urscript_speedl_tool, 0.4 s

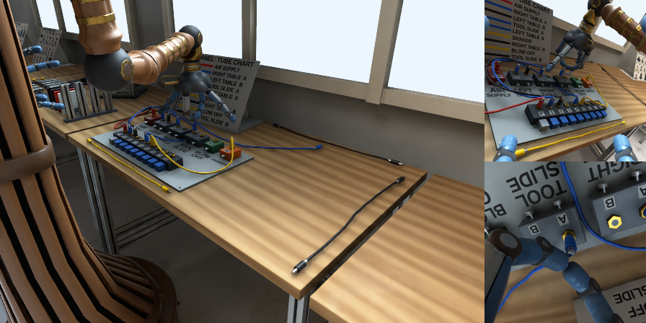R -172 412 1192, 0 100 0, 34 0 94, 0, tips 0 -9 163, 146 0 158, 0 10 163, -146 0 157. L -664 261 1173, 98 -2 19, 5 -95 -32, 195, tips 0 110 179, 110 0 179, 0 -109 179, -109 0 179. Camera 505, 0 44 90, 100 0 0

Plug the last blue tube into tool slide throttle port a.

speedl(in_tool([0.016, 0.000, 0.001, 0.00, 0.00, 0.00]), a=5) # right
rq_move(255) # right
set_thumb([0.000, 0.008, -0.008]) # right
set_index([-0.018, 0.000, 0.015]) # right
set_middle([0.000, -0.011, -0.010]) # right
set_ring([0.015, 0.000, 0.013]) # right
speedl(in_tool([0.000, 0.000, 0.000, 0.00, 0.00, 0.00]), a=5) # left
rq_move(0) # left
set_thumb([0.000, 0.000, 0.000]) # left
set_index([0.000, 0.000, 0.000]) # left
set_middle([0.000, 0.000, 0.000]) # left
set_ring([0.000, 0.000, 0.000]) # left
